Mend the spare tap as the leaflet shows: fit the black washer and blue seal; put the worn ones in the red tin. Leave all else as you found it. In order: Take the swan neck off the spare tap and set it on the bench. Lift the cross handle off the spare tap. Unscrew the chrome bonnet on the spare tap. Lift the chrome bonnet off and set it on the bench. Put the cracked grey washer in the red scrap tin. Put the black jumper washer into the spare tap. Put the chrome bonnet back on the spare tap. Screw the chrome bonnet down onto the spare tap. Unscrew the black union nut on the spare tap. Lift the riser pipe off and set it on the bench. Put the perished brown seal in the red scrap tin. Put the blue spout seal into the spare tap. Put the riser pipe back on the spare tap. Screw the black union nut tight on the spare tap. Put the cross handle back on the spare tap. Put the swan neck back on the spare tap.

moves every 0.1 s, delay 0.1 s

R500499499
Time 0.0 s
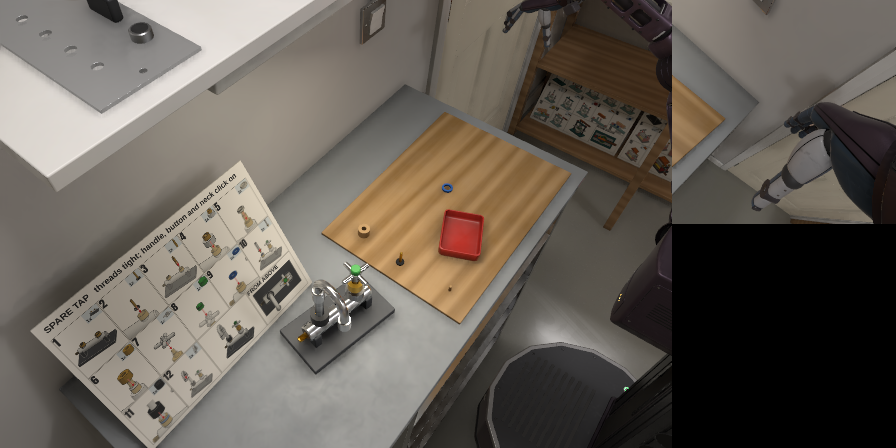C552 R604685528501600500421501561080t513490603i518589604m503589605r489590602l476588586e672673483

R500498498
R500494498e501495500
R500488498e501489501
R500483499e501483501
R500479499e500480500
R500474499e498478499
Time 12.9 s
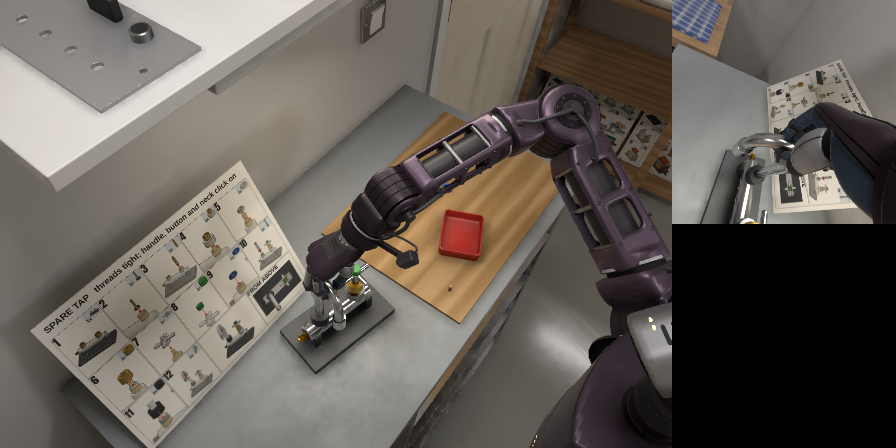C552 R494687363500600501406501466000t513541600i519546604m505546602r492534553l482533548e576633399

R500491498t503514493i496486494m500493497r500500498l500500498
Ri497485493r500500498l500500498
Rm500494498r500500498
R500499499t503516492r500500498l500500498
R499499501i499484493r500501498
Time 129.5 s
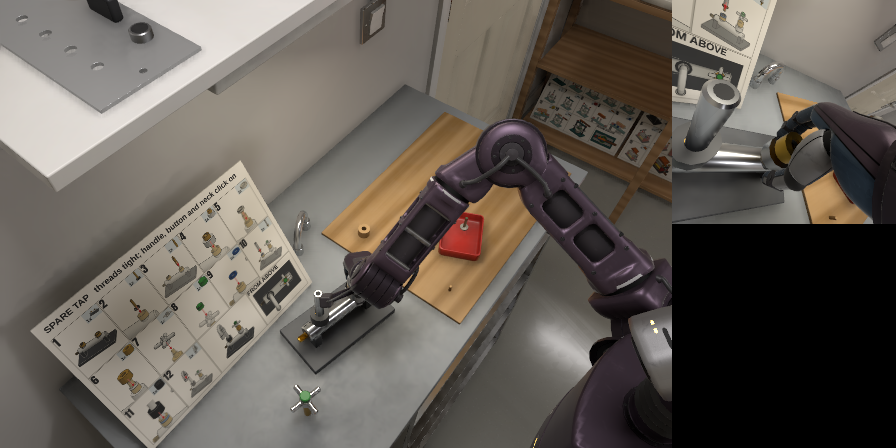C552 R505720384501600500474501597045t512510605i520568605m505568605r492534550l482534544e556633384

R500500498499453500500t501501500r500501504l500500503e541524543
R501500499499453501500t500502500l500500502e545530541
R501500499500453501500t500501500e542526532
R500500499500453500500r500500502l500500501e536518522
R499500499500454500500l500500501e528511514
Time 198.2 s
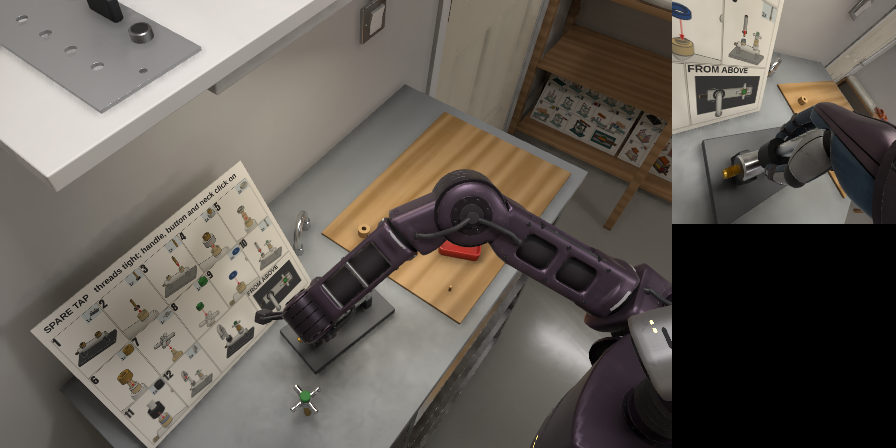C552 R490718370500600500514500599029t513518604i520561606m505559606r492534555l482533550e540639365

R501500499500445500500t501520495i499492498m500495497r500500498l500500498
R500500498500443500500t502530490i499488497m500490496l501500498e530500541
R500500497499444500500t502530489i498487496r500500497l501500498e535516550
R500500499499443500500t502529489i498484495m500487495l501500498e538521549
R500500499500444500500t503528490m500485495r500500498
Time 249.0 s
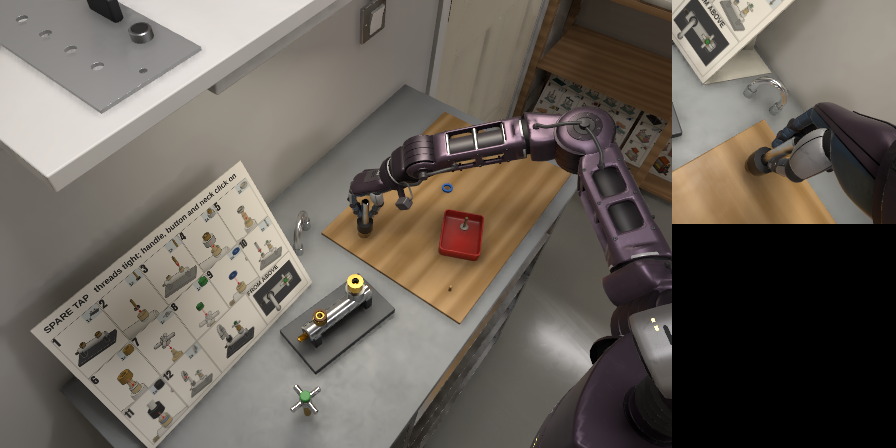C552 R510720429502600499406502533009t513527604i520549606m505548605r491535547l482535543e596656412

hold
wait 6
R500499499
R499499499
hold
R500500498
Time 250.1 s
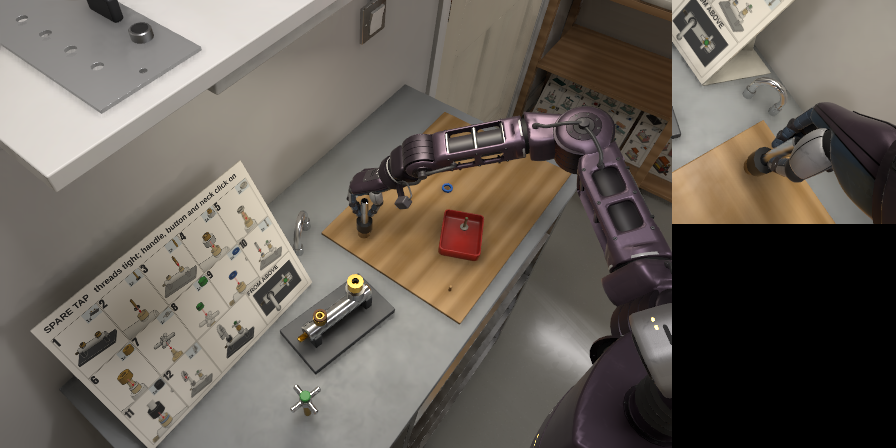C552 R510720430502600499406502533009t513527604i520549606m505548605r491535547l482535543e595656412

R501502498
R501502498
R500502498
hold
hold
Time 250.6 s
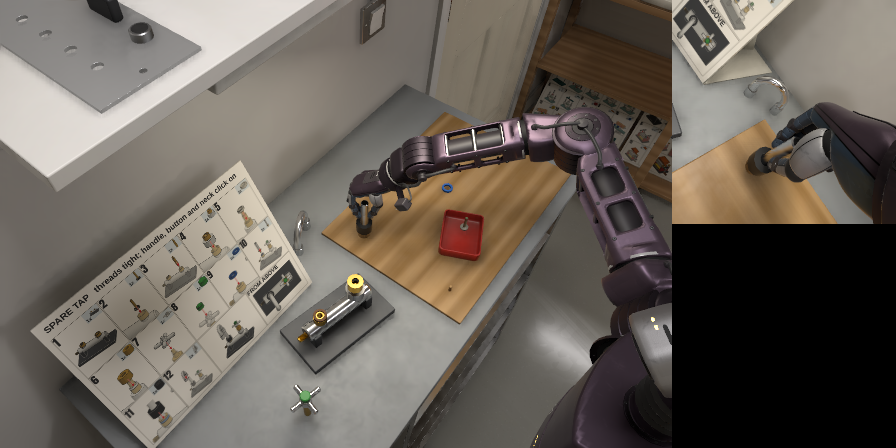C552 R510721429502600499406502533009t513527604i520549606m505548605r491535547l482535543e595656412

hold
R501502499499500501500
R502506499t500510497i499493497r500501499
R501507499
R500505498
R500502498
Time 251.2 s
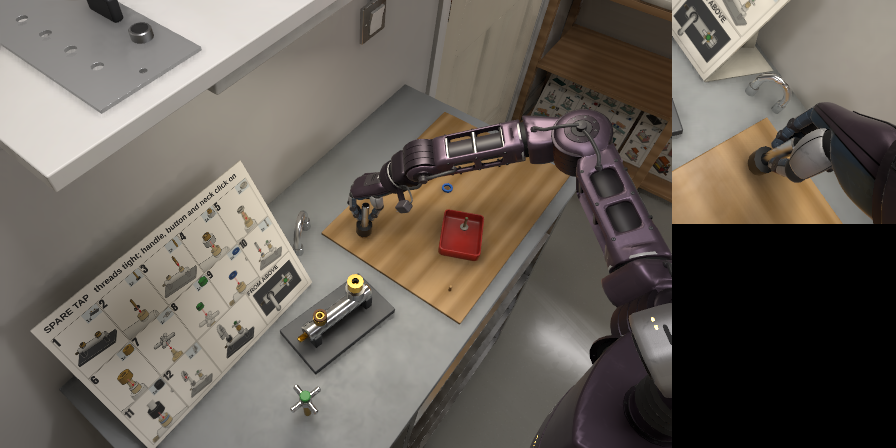C552 R510724430501600498406502533008t512527604i520548605m505548605r491536547l482535543e595658413

hold
hold
R500500498t501507498i499495499m500497499
R500501498t500503500i499498500m500499500
Rt500499500i500501500m500501500
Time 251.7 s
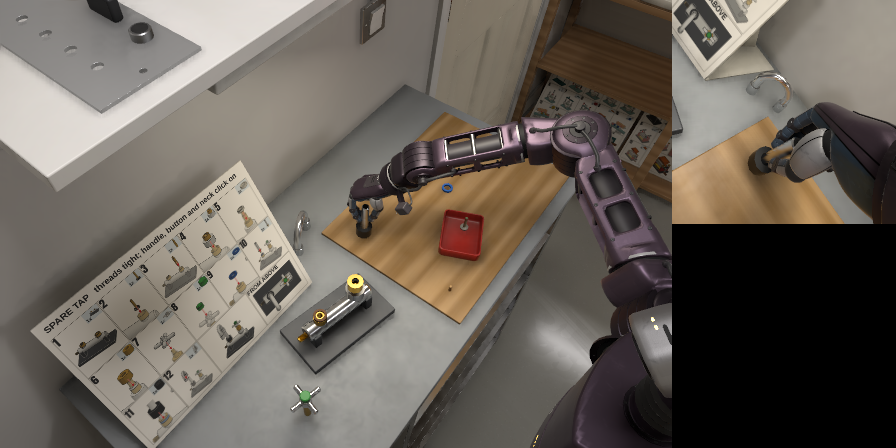C552 R510725429501600498406501533009t512527604i521548605m505548605r491536547l482535543e595658413

Rt500497500i500503500m500503500
Rt500495500i500505500m500505500
R500498499t501487499i500515499m500517499r500499503l500499503
R500488499t501491500i500513500m500514500
R500476499t500495500i500508500m500509500r500498506l500498505e505487498
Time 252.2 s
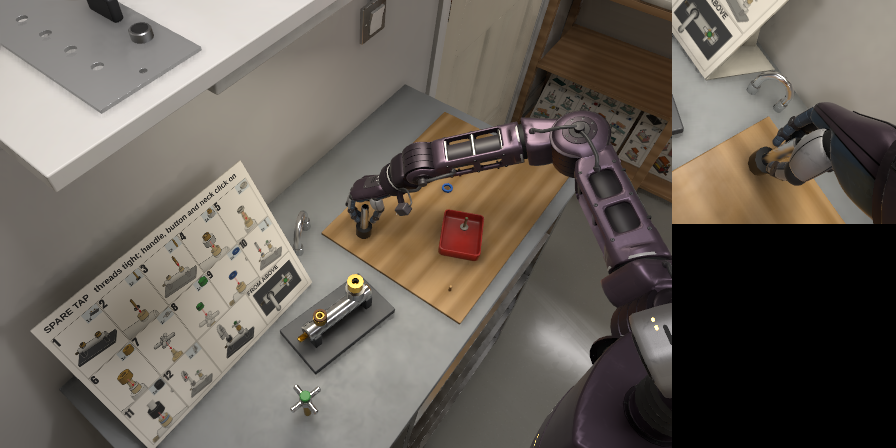C552 R510725429501600498406502533023t512520604i520555606m505555605r491536547l482535543e595658413

R500470498m500501500r500500504l500499502
R498470496r500500503l500500501
R494477487i499500500r500500502l501500501
R490485475500501500500r500499502
R485489462r500500502
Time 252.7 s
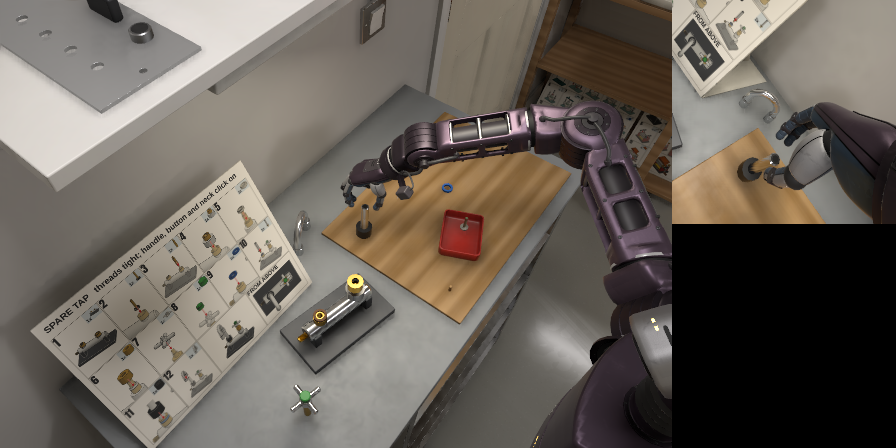C552 R509712427501600498406501533036t512515604i520563606m505564605r491534553l482533547e596652412

R480491452501502500500r500500501l500500501
R478493449501503500500l500500501e475482490
R477493449l500500502
R478495449500502500500
R479498448500503500500
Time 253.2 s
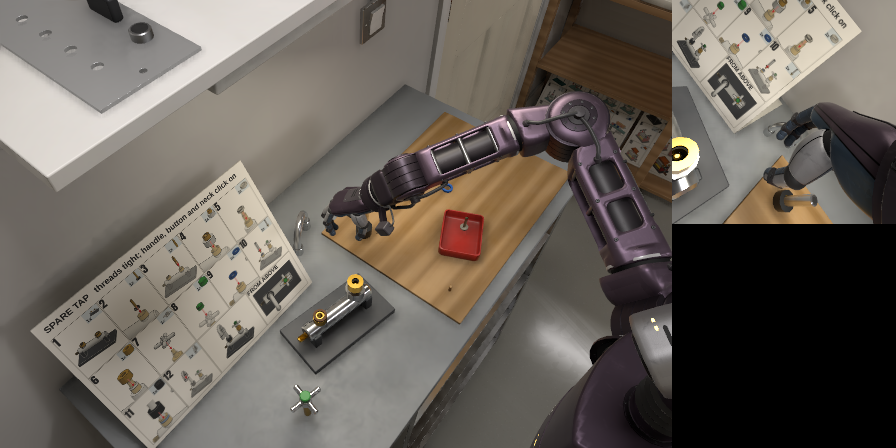C552 R499708404501600499407501536036t512515604i520563605m505564605r492534555l482533549e585644407

R481503446500503500500
R483508445500503500500
R486514448501503500500
R489519455501503500500e467504481
R495522473
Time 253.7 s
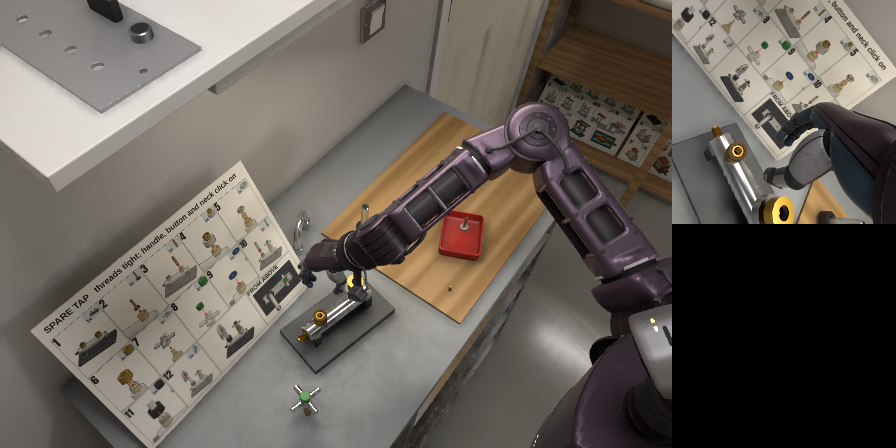C552 R490710377501600500409501542036t512515604i520563605m505564605r492534555l482533550e567642398

R499523489
R501514498
R501505500
hold
hold
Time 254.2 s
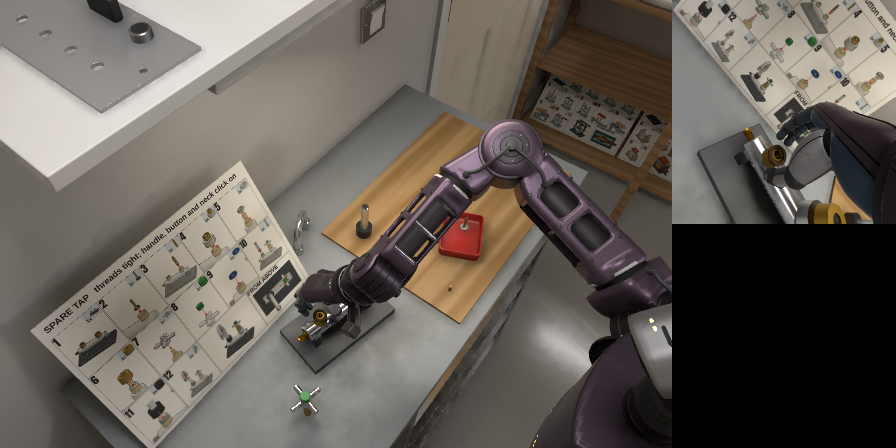C552 R488719370501600500410501543036t512515604i520563605m505564605r492534555l482533550e560646395

R500501499t500505500i500495500m500495500
R500502500
Rt500505500i500494500m500495500
Rt500504500i500494500m500495500
R500500498t500504500i500494500m500495500
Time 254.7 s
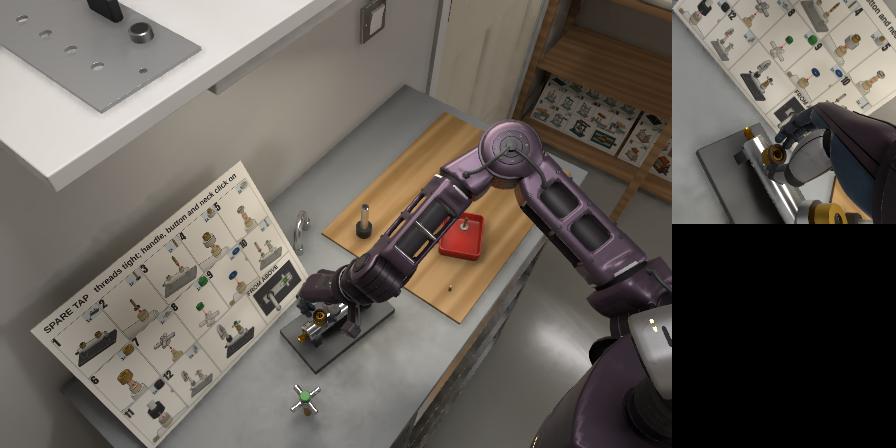C552 R488720370501600500410501543025t512520604i520558606m505558605r492534555l482533550e560647395

Rt500504500i500494500m500495500
Rt501500500i500499500m500497500
Rt501505499i500497499m500499499l500500499
R501498499t501507498m500498498r500500498l500500498
R501495498t500508498i500495499m500497499l501500498
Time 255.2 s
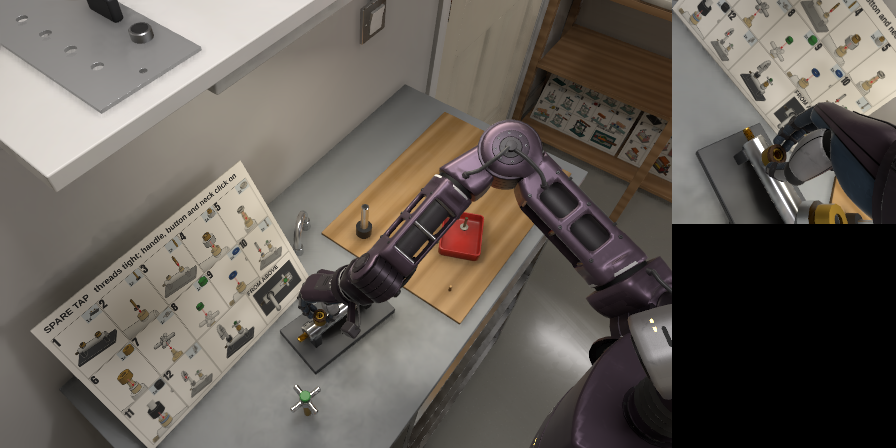C552 R488720370501600500410501543020t513522604i520554606m505555605r492534555l482533549e560647395

R500491498r500500498l501500498
R500490498t500506499r500500498l501500498
R500493499r500500498l500500498
R500497499
Rt501507499r500501498l500501499
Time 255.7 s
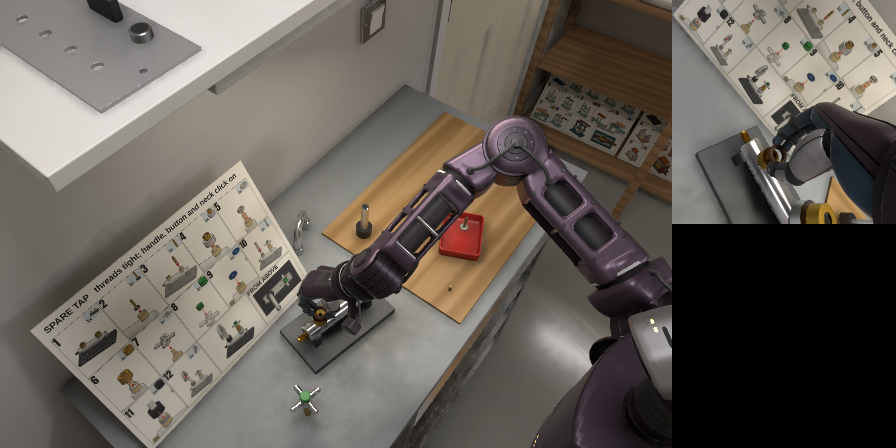C552 R488716370501600500410501543019t512522604i521553606m506554605r492534552l482533546e561645395

hold
R502498499500501500500
R511488503500503500500
R522478509500506500500
R533474516500508500500
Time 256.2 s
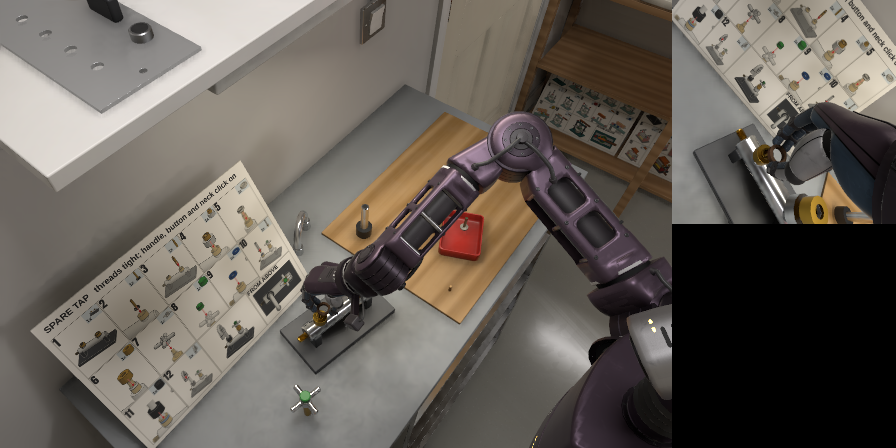C552 R491713371501600500411501546019t512522605i521553606m506554605r492535550l482534546e563643396

R540476522500510500500e540481513
R544482527500511500500
R545489530500511499500t502507499i499496499l500500499
R544499532500510499500
R544506533500510499500
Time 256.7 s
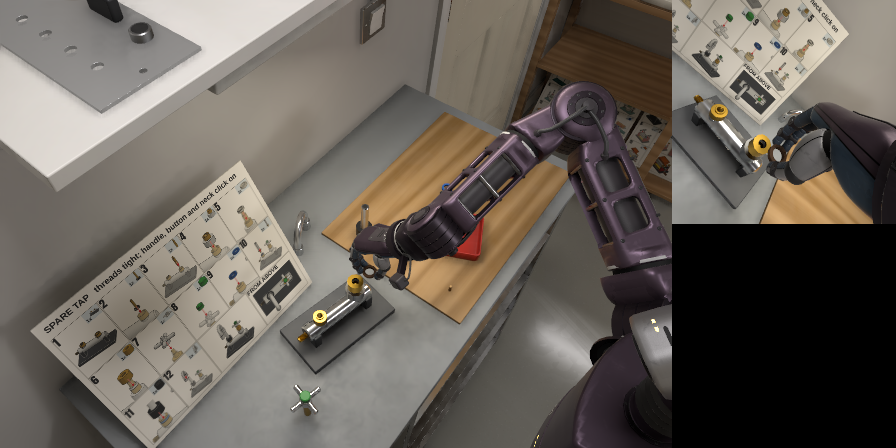C552 R513704386500600500421500561019t512522605i521553606m506554605r492535550l482534545e584636404

R541510533500510499500e544511511
R540513533501511499500e543513509
R539515532501511499500e543518507
R539517531500511500500e545527506
R540518530500511500500e546531503
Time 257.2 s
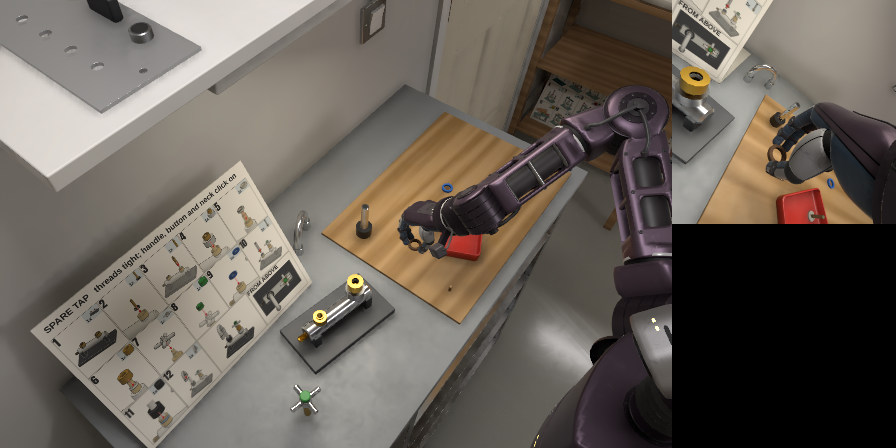C552 R535710404500600500434501575019t513522605i520553606m506554605r492535550l482534545e608644410

R541518529500511499500e546532499
R541520527500511499500e546535495
R540521525501510500500e545535491
R536522522501509500500e537529489
R528521517500508499500e526520491
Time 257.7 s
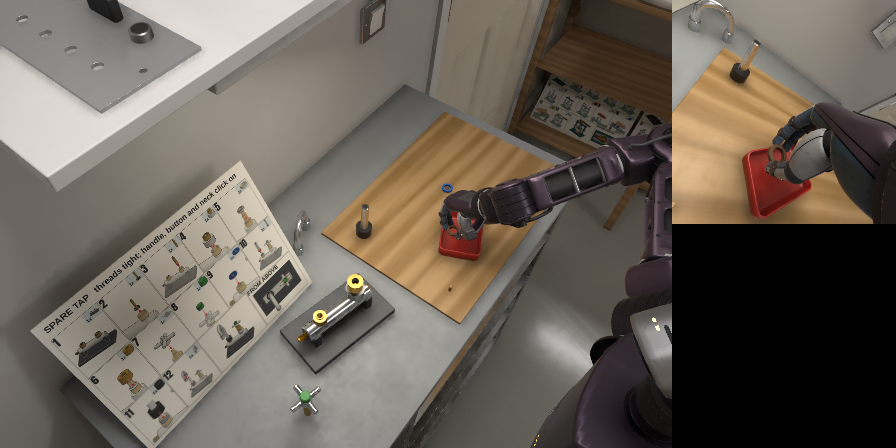C552 R557721419500600499450501586019t513522605i520553606m506554605r492535550l482534545e633661409

R515513509500505499500
hold
hold
R499499499
R499501500
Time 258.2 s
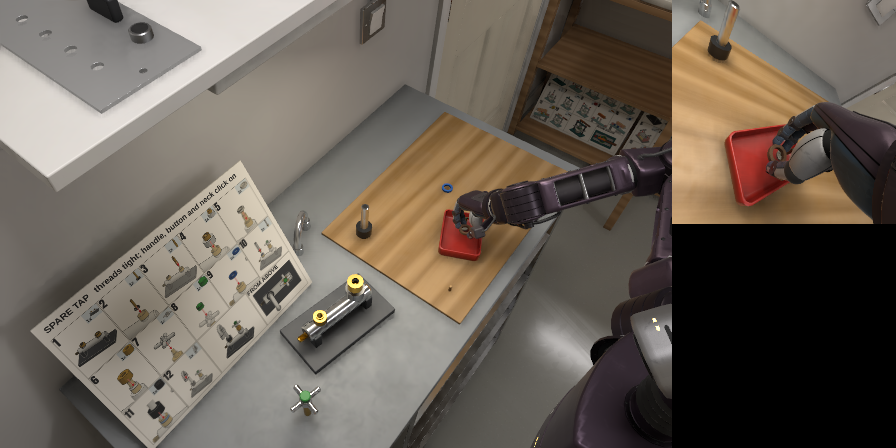C552 R562726423501600499455501589019t513522605i520553606m506554605r492535550l482534545e639667406

R498511500
R497520500501500500500
R497523500
R498519500
R499512499
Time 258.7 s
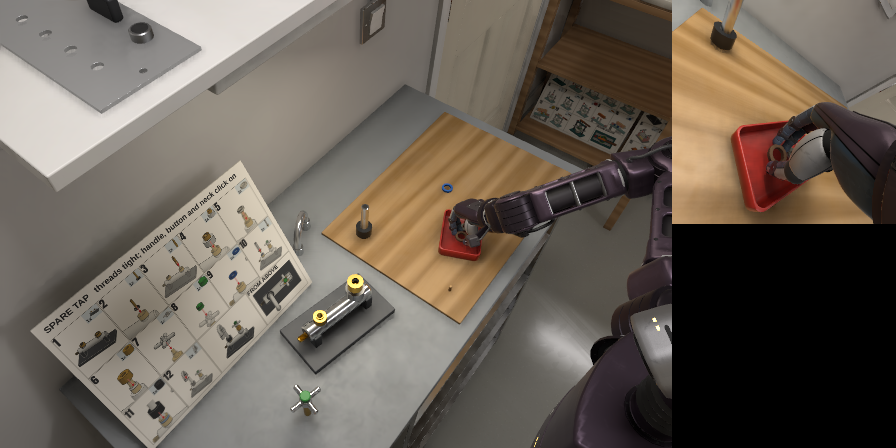C552 R561734423501600500455501589019t513522605i520553606m506554605r492535550l482534545e637667408

hold
hold
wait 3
R499499500
hold
hold
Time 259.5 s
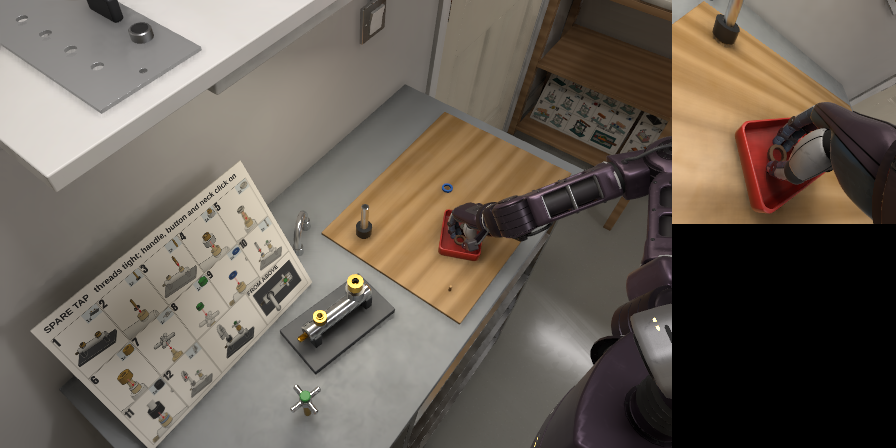C552 R561736424501600500455500589019t513522605i520553606m506554605r492535550l482534545e635668408

hold
R500501499t500503499i499498499m500499499
R500502498t500501500i500499500m500499500
Rt500498500i500502500m500502500
Rt500496500i500504500m500504500
Rt500490500i500512500m500510500r500500501l500500501
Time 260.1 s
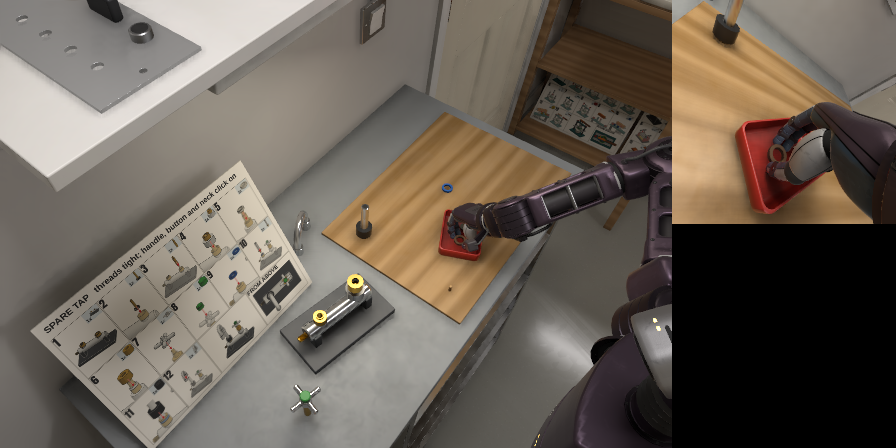C552 R561736423501600500455500589021t513521605i520555606m506556605r492535550l482534545e635668408

R500499499i500512499m500508500r500500502l500500502
R500490499t500491499i499511499r500500503l500500503
R499480501t500498499i499504499m500501500
R497477507500501500500t500502500i500498500r500500502
R494479515500503500500t500504500r500500502l500500501
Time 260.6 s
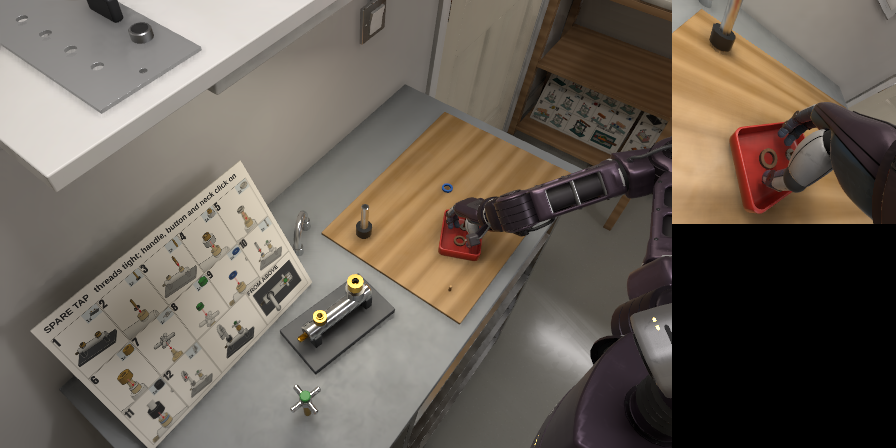C552 R561731424501600500455500589042t513512604i520568605m506564605r492535553l482534548e637667408

R493486529500507500500l500500501
R493492541500509500500i500498500
R498498547500510500500i500499500r500499501
R503502547500509500500
R504504549501510500500l501499501
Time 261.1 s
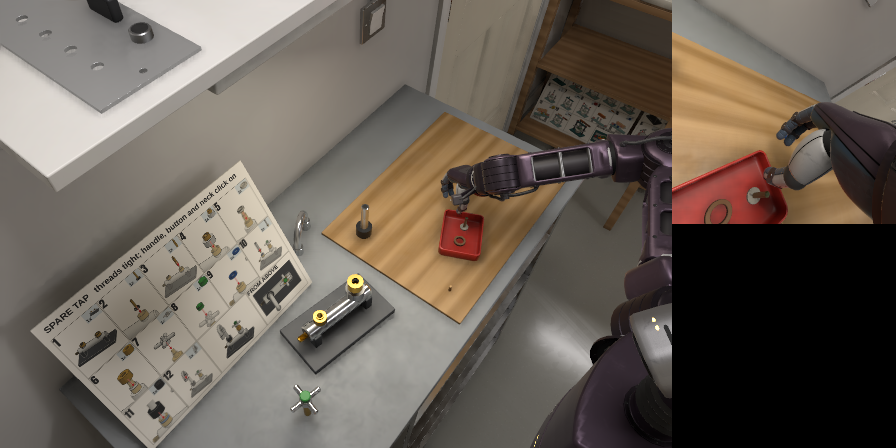C552 R559726443501600499468501595036t513515604i520564605m506564605r492534555l482534549e633665409

R502506548501510500500
R499510539501508500500
R498511529501506500500
R499507515501504500500
R500503505
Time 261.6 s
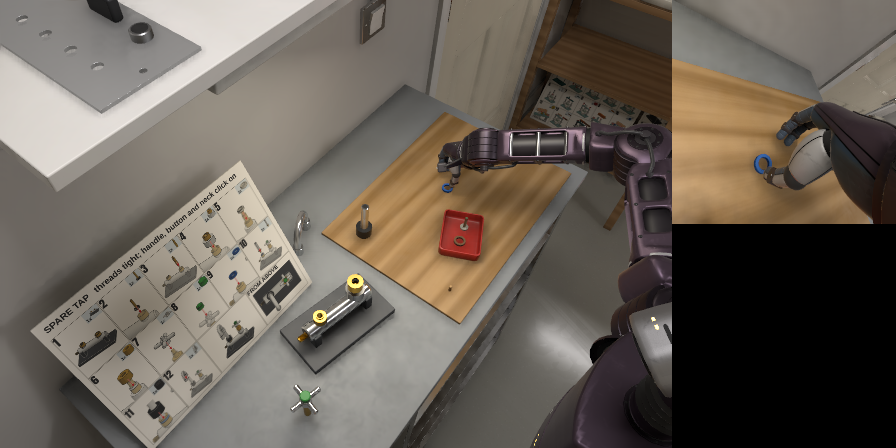C552 R559730464500600499482501598036t513515604i520564605m506564605r492534556l482533550e623665412

hold
hold
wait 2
Rt500499501i500501501m500499500
Rt500494501i499508501m499491496
Rt500485501i496516501m499479482
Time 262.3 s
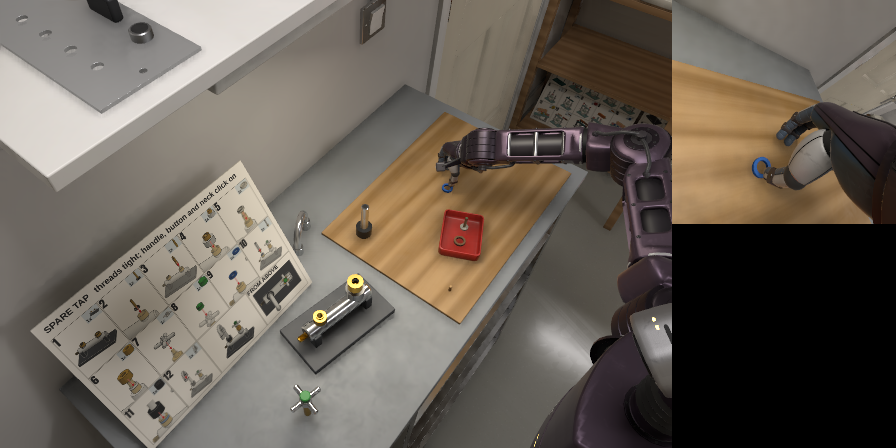C552 R559731464500600499482501598036t513515604i520564605m506564605r492534556l482533550e622665412

Rt500479499i494521499m499475466
Rt500481498i495517497m500483468
Rm500495480
Ri498503499m501499490
Rm501500494
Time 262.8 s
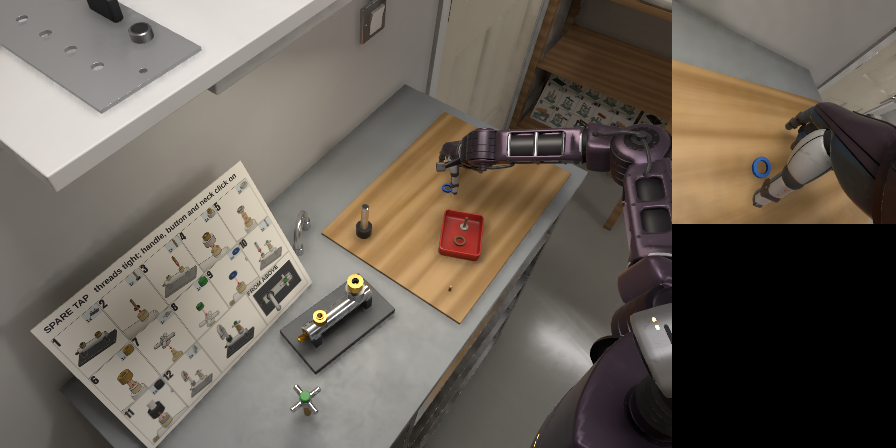C552 R559731464500600499482501598059t512491604i514588604m505537568r492534556l482533550e622665412

hold
R500500499t500507501i499490499
R500502499t500511497i500489497
R500504499t500512493i500488491
R500504498t500512488i500489488
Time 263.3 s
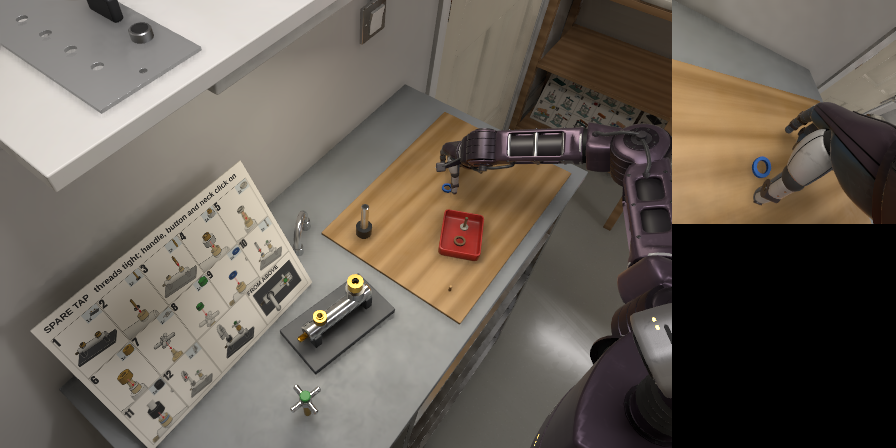C552 R559731464500600499482501598049t513497604i512579603m506537562r492534556l482533550e622665412

R501503498t500511489i500489491
R501504499t501512493i501490495
R501504499t501510497i501491499
R500504499t501512499i501488500
R500506499t501509500i501489501
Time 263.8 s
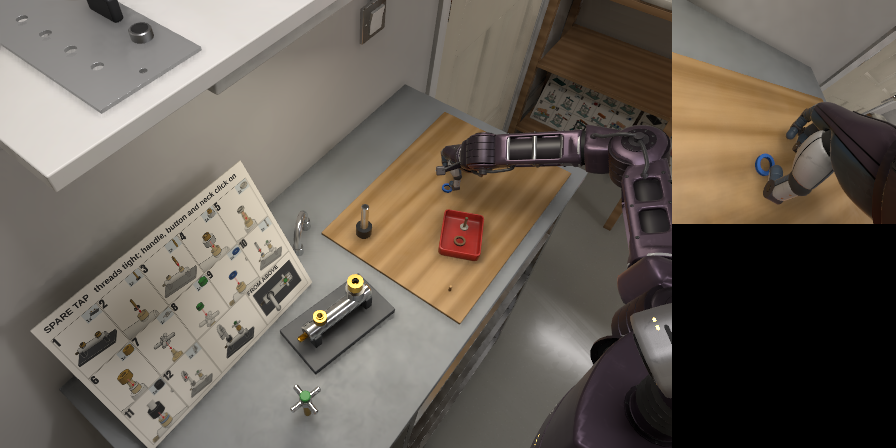C552 R560734464500600499482501598021t514515591i514562591m506537562r492534556l482533550e622666412

R501510499i501495500
R501510499t501504500i501496500
Rt500498500i501498499
Rt499497499i500495498m500500498r500500498l500500499
R500499498t500502500i500499500m499500500r499500500l500500501
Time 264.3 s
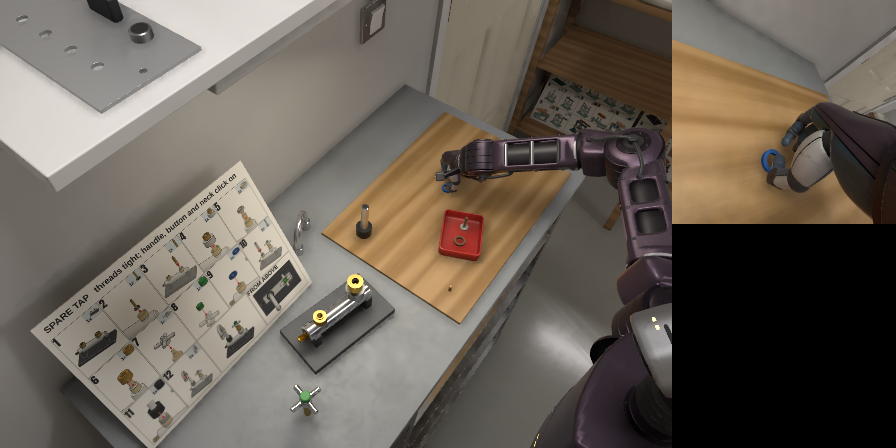C552 R560738464500600499482501598007t515525591i515552592m506537562r492534556l482533550e621667413

Rt500504500r500500501l500500501
Rm500500501r500500501
R499500499t500500499i500499499
R498501498t500501498i500497498m500500498r500500498l500500498
R498503498t500501500i499501500m500500501r500500499l500499500
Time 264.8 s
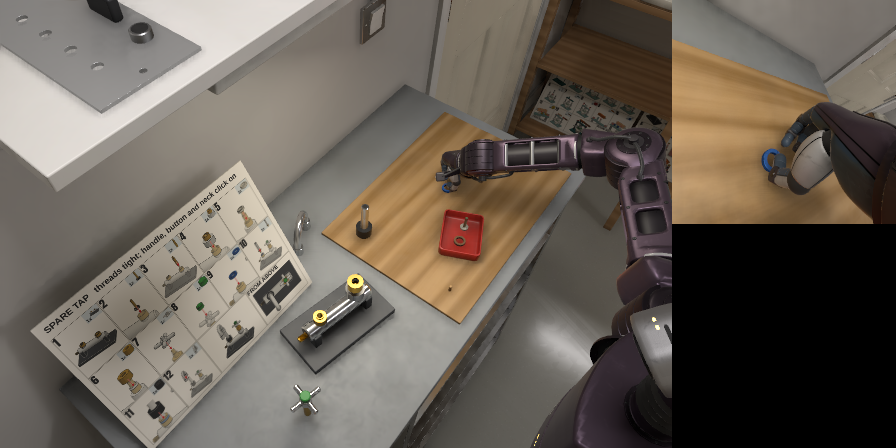C552 R560738464500600499482501598004t514526591i515550592m505537562r492534556l482533550e621668413

R499504499m500500501l501500500
R500503499r500500501l500500501
Ri500501500
hold
R500500499
hold
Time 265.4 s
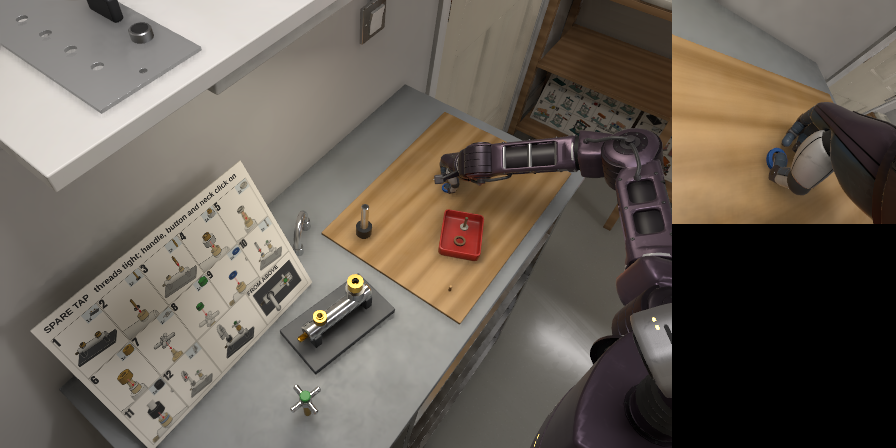C552 R560740464500600499482501598004t515528590i515551591m505537562r492534556l482533550e620668413

Rt500505500i500496500
R500501499
R499502499i500496500
Rt500503500i501495500
hold
Rt500503500i500495500
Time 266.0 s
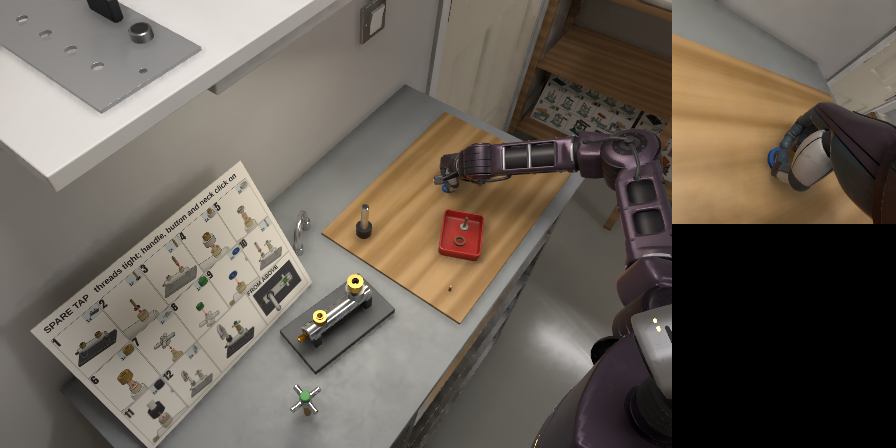C552 R560740464500600499482501598000t514532590i516546592m505536562r492534556l482533550e620668413

Rt501500499i500499499
R500501499t501503497i501497497m500500498r500500498l501500498
Rm500500497
Rt501504498i501496498r500500497l501500498
R500499499m500500497l501500498
R500496498r500500498
R500492498m500500497r500500498l500500498
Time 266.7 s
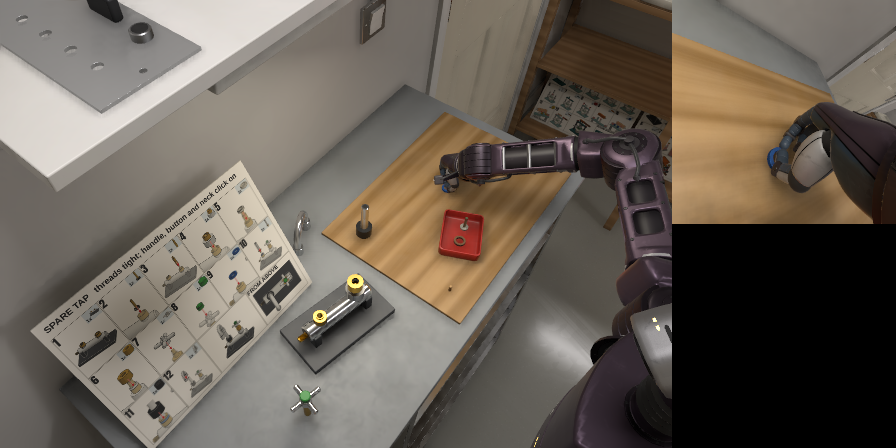C552 R560740464500600499482501598000t515532590i516545591m505537559r492534553l483533548e620668413

R500488499
R500489499m500500497r500500498l500500498
hold
hold
hold
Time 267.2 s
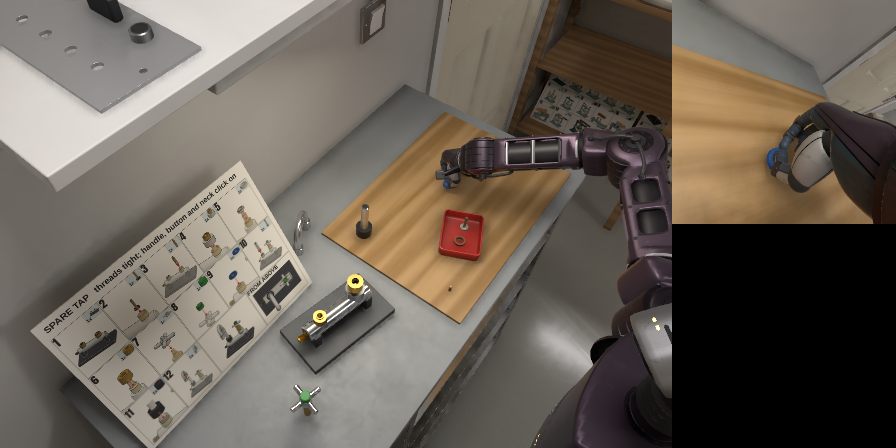C552 R560736464500600499482501598000t515532590i516545591m505537555r492533550l482533545e621667413

R494484493500494501500
R488469485500489502500
R481465476500485503500
R475470468500482503500
R470475464500481504500e501491499
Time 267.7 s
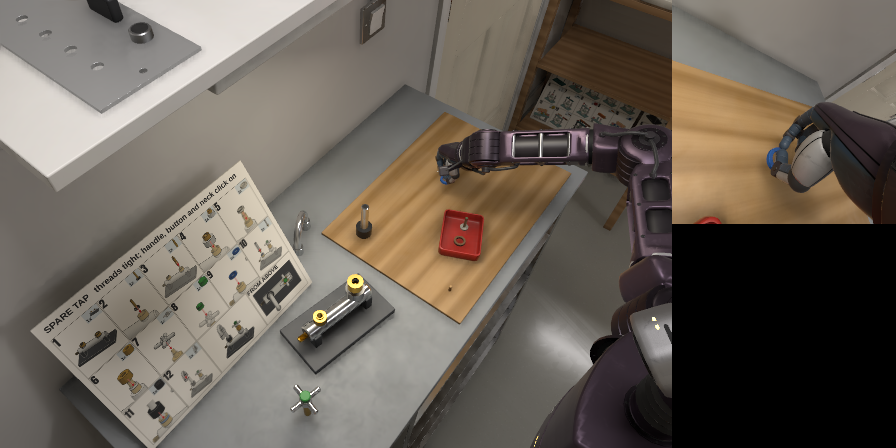C552 R555727458498600499469500595000t515532590i516545591m505537555r492533550l482533545e625665412

R468478462500481504500
R468481461500481504500
R469482461500481504500
R470483461500482504500
R470484461500482504500
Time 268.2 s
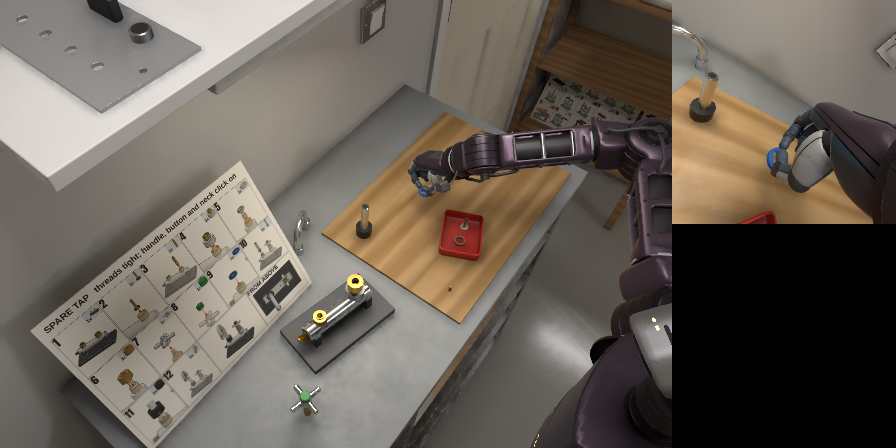C552 R538715439491600498438496579000t515532590i516545591m505537555r492533550l482533545e624661412

R468485459501481505500
R469486459501481505500e484492502
R470487459502482505500e483492502
R470489460502482505500e480491501
R470490460502482505500e478493501
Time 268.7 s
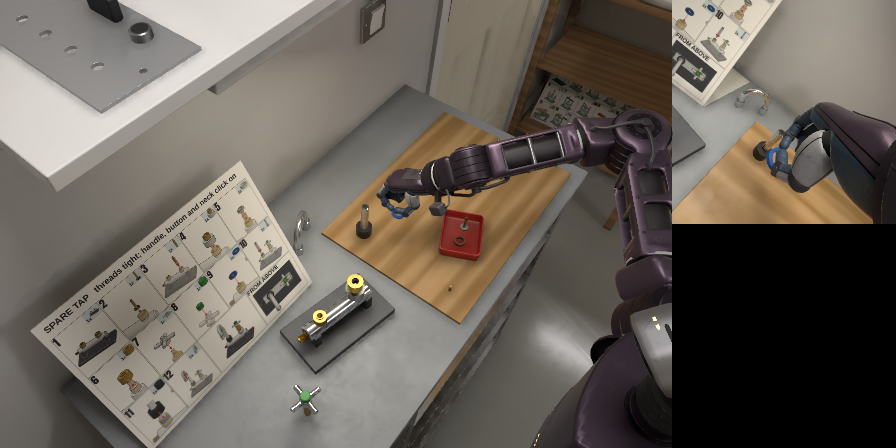C552 R522707417484599496416489553000t515532590i516545591m505537555r492533550l482533545e616657413

R469490459502481505500
R469492457503481505500
R470496456503482505500
R471500457503482505500
R471504457503482505500
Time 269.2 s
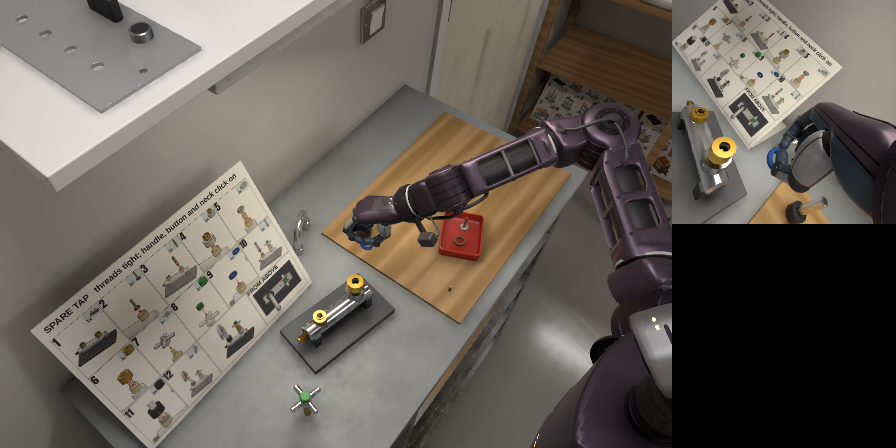C552 R505703395478597495405479522000t515532590i516545591m505537555r492533550l482533545e602655413

R471509459504482505500e466505496
R472514460504482505500e464509494
R474521464504483505500e469514495
R478527471504484505500e473519495
R487525482503489504500e484518497
